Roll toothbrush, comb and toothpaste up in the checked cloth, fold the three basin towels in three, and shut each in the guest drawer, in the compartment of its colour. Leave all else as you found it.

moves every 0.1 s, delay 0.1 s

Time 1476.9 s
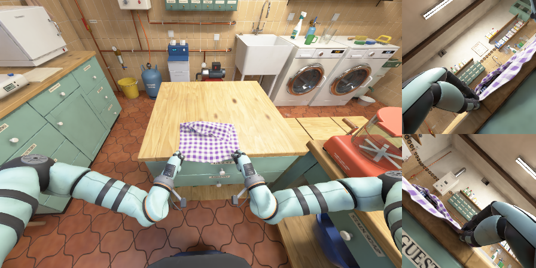C547 R536616321480558579493419558000t512535605i518541605m504540606e613574272 L480613323520562576483578440000t512469606i518460605m502460606e404572284 E497534

hold
hold
R500499501
hold
hold
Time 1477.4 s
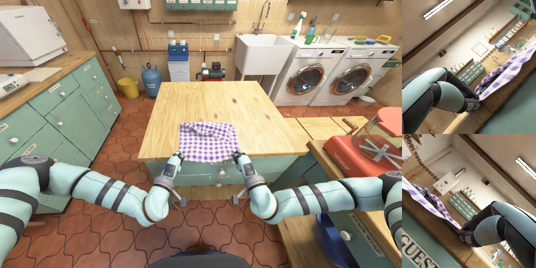C547 R536616321480558579493419558000t512535604i518541605m504541606e613574272 L480613323519562576483578440000t512469606i518460605m503460606e404572284 E497534

hold
R500493502498501499500 L500494501498499500500
R501488505496501499500 L500488503496498501500
R501486505496501499500 L500486504496498501500
R500486504496501499500 L501486504496498501500
R499487504494501499500 L501486505494497501500
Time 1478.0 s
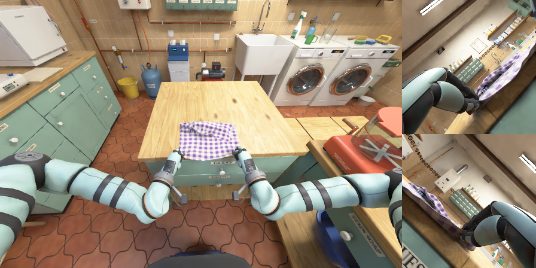C547 R537613323481562576492422562000t512535604i518541605m504541606e614571272 L480609324517566573484575436000t512469606i518460605m503462605e403569284 E497534

R499487505492502499500 L500485506492497501500e501483505
R499486506491502498500 L499485506491497502500e501480506
R500486506491501498500 L499485506491497502500e501482504
R499485506492501498500 L499485506491497502500e501483504
R498485506491502498500 L499484507491497502500e502482504
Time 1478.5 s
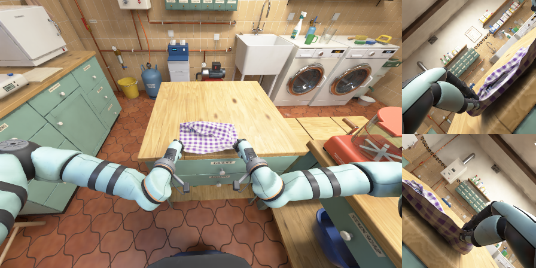C547 R537606326485573567492432573000t512536604i518541605m504541606e614562274 L480603327511577563485564425000t512469606i518460605m503462605e403561286 E497534

R498485509490502498500 L499483510490497501500e502479504
R498483511489501498500 L499482512489497501500e503475503
R498482512488501498500 L499482514489497502500e504474503
R499482512488502498500 L500482515488497502500
R499483512488502498500 L500482515488497501500
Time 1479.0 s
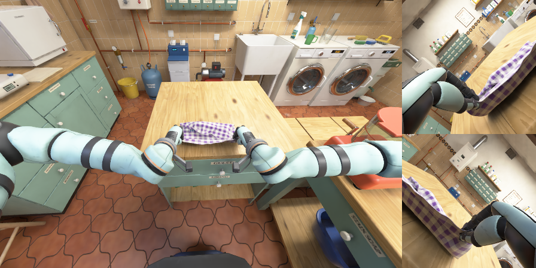C547 R536598331489585551492448585000t512536604i518541605m504541606e613551278 L479595333505588547488547413000t512468605i518460605m503462605e404549288 E497534

R499483513488502498500 L500481515489497501500
R499486515490502499500e491481507 L499484515490497501500
R498490516492501499500 L499488516492498500500t504472487
R498492516492501499500 L499491517493498500500
R499491516492502499500 L500491517494498500500
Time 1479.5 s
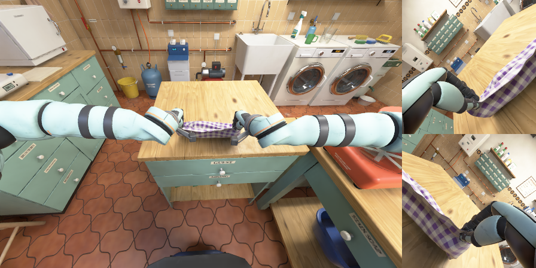C547 R535590338493594533494467594000t512536604i518541605m504541606e609540281 L479587342501596528492528404000t512468605i518461605m503462605e407539289 E497534

R499491516493502499500 L500492516494498501500
R498491515493502499500 L499491516494498501500
R499491515492502499500 L498490517494498500500e511493503
R499491516492501499500 L498491517494497500500
R499495518493501499500 L498495518494497500500
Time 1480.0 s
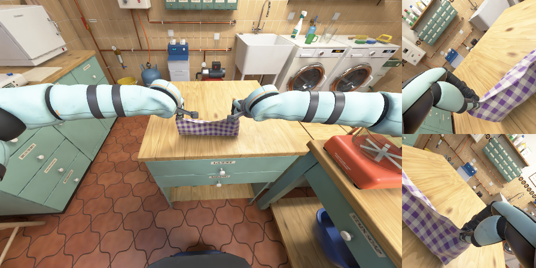C547 R535586347495598518497482598000t512536604i518541605m504541606e603536285 L479583352499599516496516401000t512467605i518461605m503462606e412535291 E497534

R499500519493502499500 L499500519494497500500
R499501520493502499500 L499502520495497500500
R499500520493502500500 L499502520495497500500
R499500520494501500500 L498501519495497500500
R499500519494501499500 L498500517495497499500
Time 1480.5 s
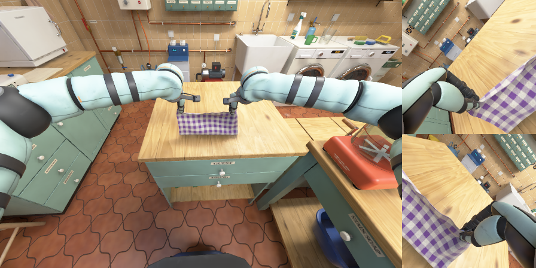C547 R535586359496600503500497600000t512536604i518541605m504541606e595536290 L479584363498600504502504400000t512467605i518461605m503462606e421537294 E497534

R499499511 L499499510
R499499502 L499498502500500500500
hold
hold
hold
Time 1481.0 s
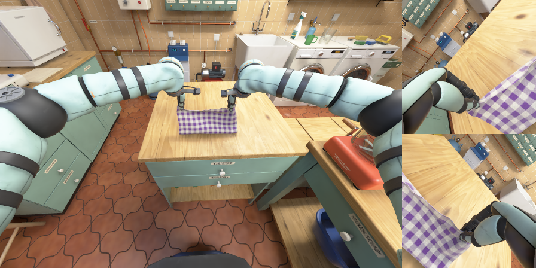C547 R535587364497600497501503600000t512536604i518541605m504541606e590537293 L478584368498600499504499400000t512467605i518461605m503462606e425538295 E497534

hold
hold
L499499499
hold
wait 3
R500502506499500500500 L499503505
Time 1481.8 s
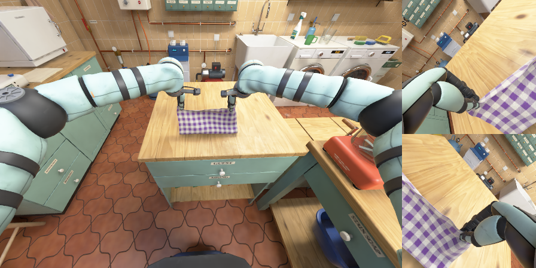C547 R535587364497600498501502600000t512536604i518541605m504541606e590537293 L478585368498600499504499400000t512467605i518461605m503462606e425538295 E497534

R499506512 L498507512
R498508514499500500500 L498509514
R499508513499500500500 L499508514
R499507512499500500500 L499507513
R498507512499500500500 L499507511
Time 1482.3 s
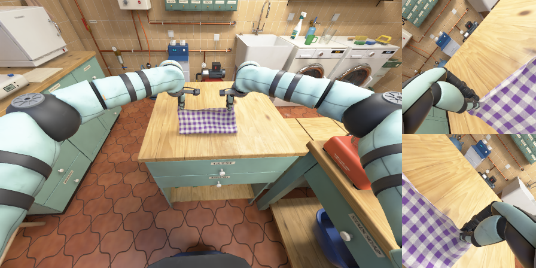C547 R535591370497600495501505600000t512536604i518541605m504541606e585540296 L478589374498600498504498400000t512467605i518461605m503462606e430542296 E497534

R498508510 L499509510
R499509509 L499510509502500500500
R499510508 L499510507
R499510507 L499511506502500500500
R499509507 L499510506502500500500
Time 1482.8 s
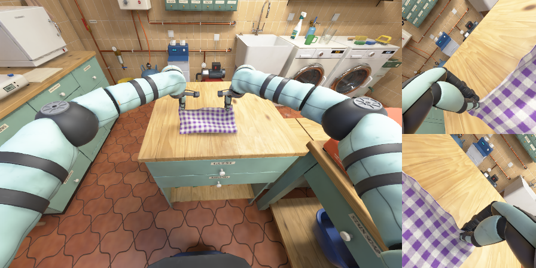C547 R534596377497600494501506600000t512536604i518541605m504541606e578545298 L478595381498600500504500400000t512467605i518461605m503462606e436546297 E497534

R499509507 L499509506502500500500
R499508505 L499509504502500500500
R499507502 L499509502502500501500
R499507502 L499508500502500500500
R499507502 L499507500502500500500
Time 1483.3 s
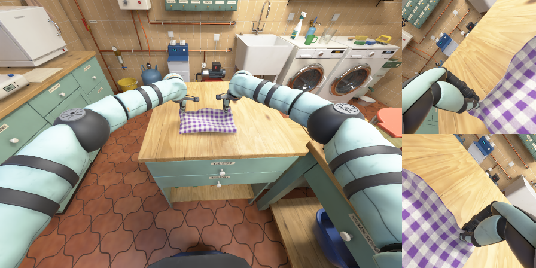C547 R534602381497600494501506600000t512536604i518541605m504541606e573549299 L478601385498600503504503400000t512467605i518461605m503462606e440551297 E497534

R499506502 L499508501502500500500
R499506502 L499508501502500500500
L499504499
hold
R500498497
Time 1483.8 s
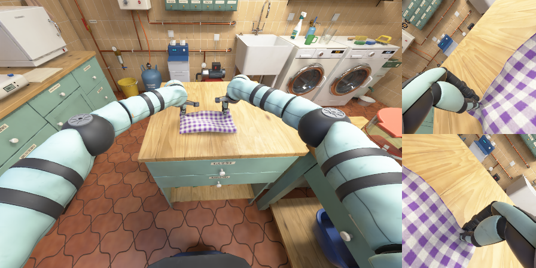C547 R533606383497600494501506600000t512536604i518541605m504541606e570552300 L478606386498600506504506400000t512467605i518461605m503462606e440554297 E497534

hold
hold
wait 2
L499498497
hold
hold
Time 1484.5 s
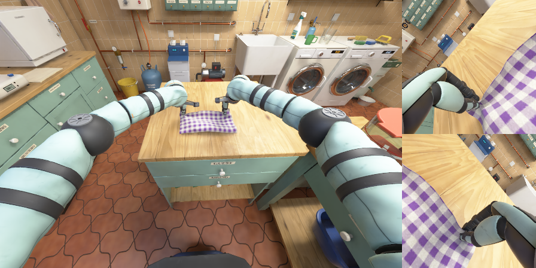C547 R533606383497600494501506600000t512536604i518541605m504541606e570552300 L477606386498600506504506400000t512467605i518461605m503462606e440554297 E497534

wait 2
L500498497
hold
R500499500 L499499499
R500499503501500500500 L498500502501500500500
R500500504 L499501503502500500500
R500501505502500500500 L499502503502499500500
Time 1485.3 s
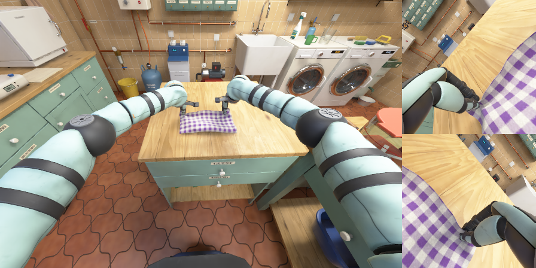C547 R533607384497600495501505600000t512536604i518541605m504541606e569553300 L477606387498600507504507400000t512467605i518461605m503462606e441554297 E497534

R500501505 L499502502502500500500
R501501504502500499500 L500501501502500500500
R501502501 L499502500
R500504499 L499505499
R500506498 L499506499
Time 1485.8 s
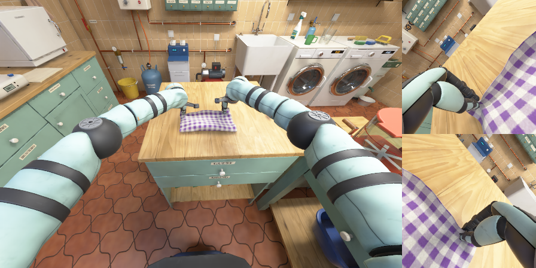C547 R534609387497600497501503600000t512536604i518541605m504541606e564555300 L477609389498600509504509401000t512467605i518461605m503462606e444556296 E497534

R500506498 L499505499
R500502498 L499502498
R500499497
hold
hold
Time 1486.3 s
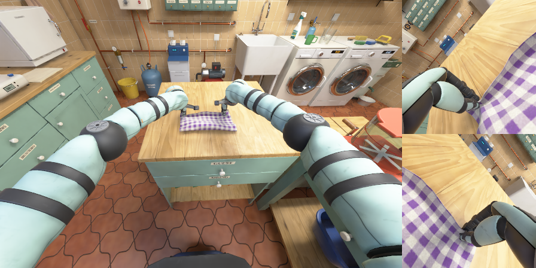C547 R534612388497600497501503600000t512536604i518541605m504541606e563556300 L477611390498600509504509401000t512467605i518461605m503462606e447558296 E497534

hold
hold
L499498496
R500497496
L499498496
hold
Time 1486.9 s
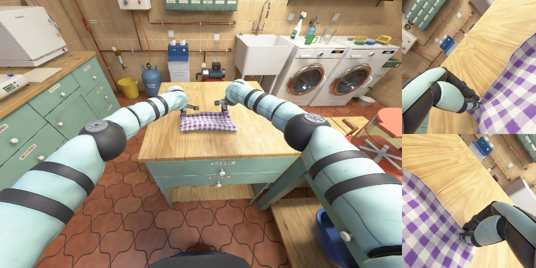C547 R534611387497600497501503600000t512536604i518541605m504541606e563556300 L477611390498600509504509401000t512467605i518461605m503462606e446558296 E497534

hold
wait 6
R500498499t504524489 L499497498501500500500i498515492
R499498501501500500500t503518492i498487494m500492495 L499497500t503478491i498511494m501505496
R499497501t502503498i500500499m499503498 L499498500502500500500t502493497i500499499m501495499
R500497500502501500500t501499500i499502500m499503499 L499498500t501497499i500497501m500495500
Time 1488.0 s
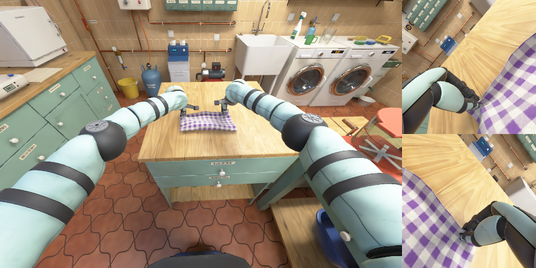C547 R534612388497600498501502600000t512536604i518541605m504541606e562557300 L477611390498599510504510401000t512467605i518461605m503462606e447558296 E497534

R500497500t500492500i498509500m500509499 L498497500502500500500t501504499i500490501m501490500
R501498500501500500500t500494501i499505500m500505500 L499497500502500500500t501501500i499494501m501495500
R500497500501500500500t501489500i499509498m500509499 L499498501502500500500t501507499i499489499m501491499
R499497500502500500500t500489500i500511500m500510500 L499497501502500500500t501511500i499489500m500489500
R500497502503500500500t500489500i500511500m500511500e490502500 L498496501503500501500t500512500i500488500m500489500e506502500
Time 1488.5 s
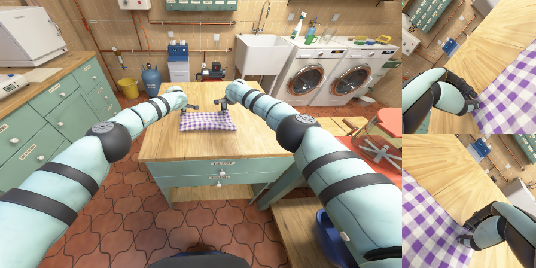C547 R534611391497600500501501600007t512530604i518549605m503549605e558557301 L477611393498599513504513401004t512469604i518452605m504452605e450559296 E497534

R501496503503500500500 L498496502504500501500e507502500
R500496504503500500500 L497496503504500500500e512503498
R500494502504500500500e484503498 L498493502503500500500i500499500m500499500e512503498
R501490496504500500500t500498500i500501500m500501500e525496502 L498489497503500500500t500502500i500499500m500498500e494497501
R504485492504500500500t500498500i500502500m500502500 L499486492t500502500
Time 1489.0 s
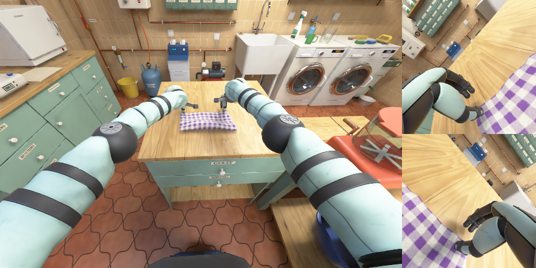C547 R534610394497600505501495600028t512519604i518560605m503560605e551557300 L476609396498598519504519402027t513480604i518440605m504441605e454558295 E497534

R504483490504500501500t500497500i500502500m500502500 L498484491502500500500t500503500i500498500m500497500
R502483490504500501500i500502500m500502500 L497484491i500498500
R502484491504500500500t500497500i500502500m500502500 L497484492501500500500t500503500i500497500m500497500
R502485492503500500500i500502500 L498485493501500500500
R501489494 L498491495
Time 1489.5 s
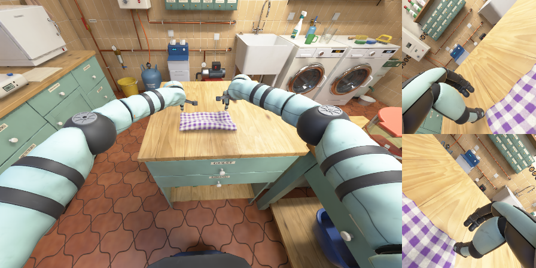C547 R535602392497599513501487599033t512516604i518562605m503562605e570550300 L476601394497597522504523403033t512483604i518438606m504438605e441552297 E497534

L499496497
hold
hold
hold
hold
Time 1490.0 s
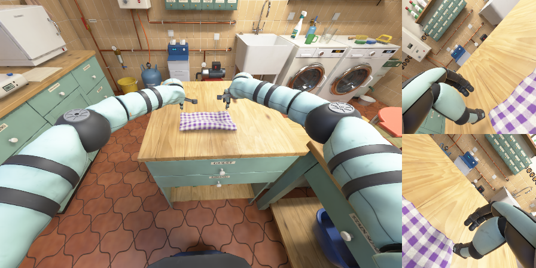C547 R535600391497599514501486599036t512515604i518564605m503563605e572549299 L475599393497597523504523403036t512485604i518436606m504436605e440551297 E497534

R504495485t501499500i500501500m500502500 L498496484t500502500i500499500m500499500
R508493472t501498500i500503500m500503500 L496494470t500503500i500498500m500498500
R509492467t500497500 L496493464499500500500i500497500
R508493467m500502500 L496494464m500498500
R509494467t500497500i500502500m500502500 L498494466498500500500t500503500i500497500m500498500
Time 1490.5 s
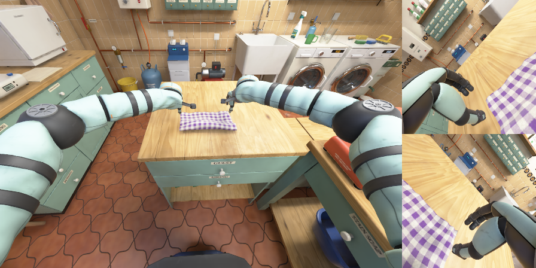C547 R538598380497599515502485599040t513513604i518566605m503566605e584545296 L474597381497597523504523403040t512487604i518434606m504434605e428547296 E497534

R510494468i500502500m500502500 L499495466m500498500
R510493467t500497500i500503500m500503500 L499495466498500499500t501503500i500497500m500497500e483490494
R510493466 L499494466
R509494466t500497500i500503500m500503500 L497493466498500500500t500503500i500498500m500497500
R507495469 L496493468t500502500
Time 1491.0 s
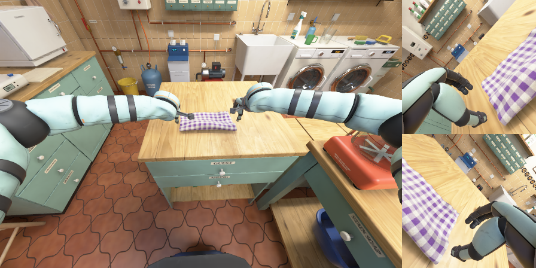C547 R544595362496599515502485599047t512510604i518569605m503569605e599540288 L473595363498598521504521402046t513490604i518431606m504431605e415542292 E497534

R504497482e509494493 L497495480i500499500
R501499494
R500499499
R500498499500500500500 L500498500499500500500
L500498498
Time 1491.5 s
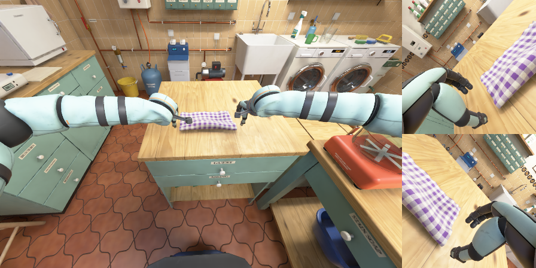C547 R545594356496599514501486599050t512508604i518571605m503571605e604537284 L472594357498598520504520402049t513492604i518430606m503430605e411540290 E497534

hold
hold
hold
R499499500 L500499500
R499500501 L500499501
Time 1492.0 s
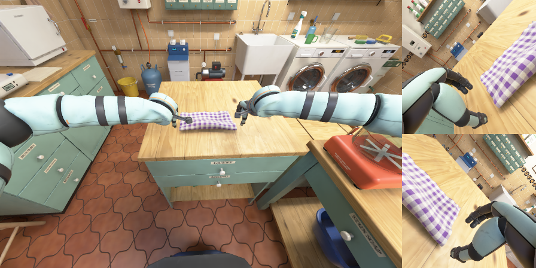C547 R545594356496599515501486599050t512508604i518571605m503571605e604537284 L472594357497598520504520402049t513492604i518430606m503430605e411540291 E497534

hold
R500498499
hold
hold
B498498500
B490492500
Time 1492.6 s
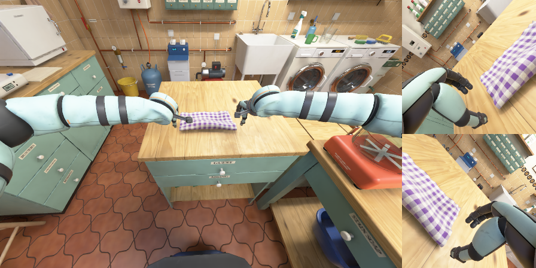C547 R545594356496599514501486599050t512508604i518571605m503571605e604537284 L472594357498598519504520402049t513492604i518430606m503430605e411540291 E497534

L501498498 B478483500
B467475500
B460471500
B459470500
L499500500 B463472500
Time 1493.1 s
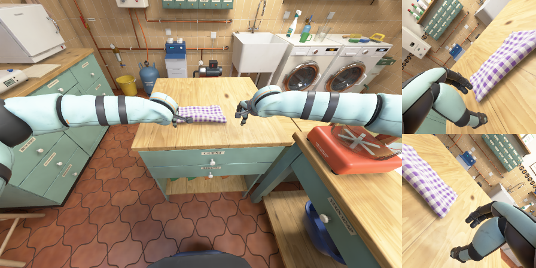C547 R545594356496599515501485599050t512508604i518571605m503571605e602537286 L472593357497598520504520402049t513492604i518430606m503430605e409539293 E497534

B472478500
B484487500
hold
hold
hold
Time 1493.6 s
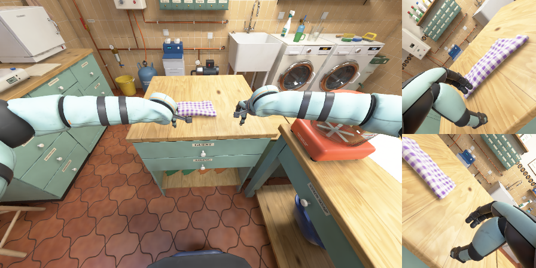C547 R544595357496599514501486599050t512508604i518571605m503571605e602538286 L471594358497598519504519402049t513492604i518430606m503430605e410540291 E497534

hold
hold
hold
hold
hold
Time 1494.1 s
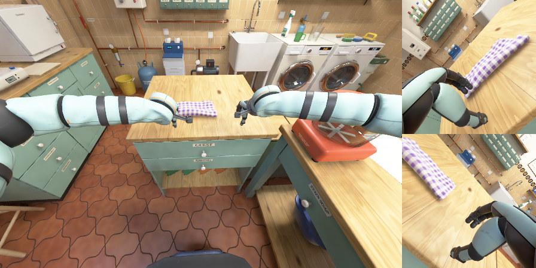C547 R545594356496599515501485599050t512508604i518571605m503571605e603537285 L472594357497598520504520402049t513492604i518430606m503430605e411540291 E497534

hold
hold
R500501498e500511502 L500501498e499513501
R500510499e503532504 L500510499e496538504
R499519500499500500500e505549506 L500519500499500500500e494559506
